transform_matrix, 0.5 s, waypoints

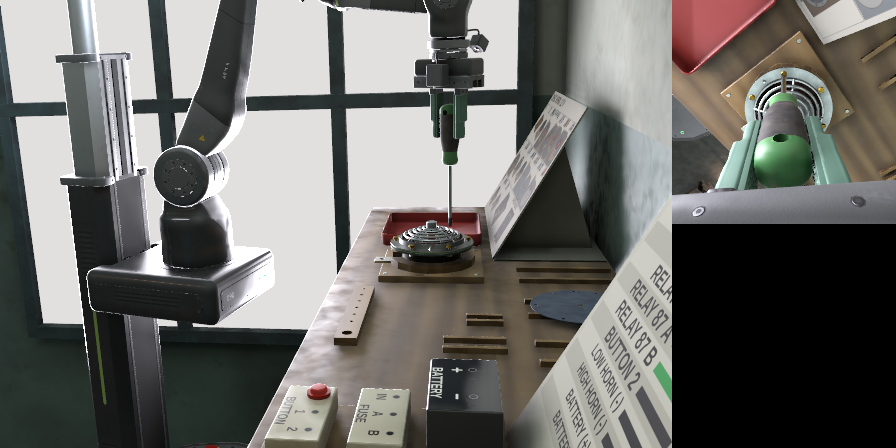R 581 6 230, 0 0 -100, 95 -32 0, 31. Base. Camera 893 -1253 378, -38 90 -23, 93 38 -4
matrix: 0.322 0.947 0.000 0.581 0.947 -0.322 0.002 0.006 0.002 -0.001 -1.000 0.230; gripper: 0.031
base: 0.000 0.000 0.000

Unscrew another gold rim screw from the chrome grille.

matrix: 0.988 0.154 0.000 0.579 0.154 -0.988 0.000 0.008 0.000 0.000 -1.000 0.230; gripper: 0.021
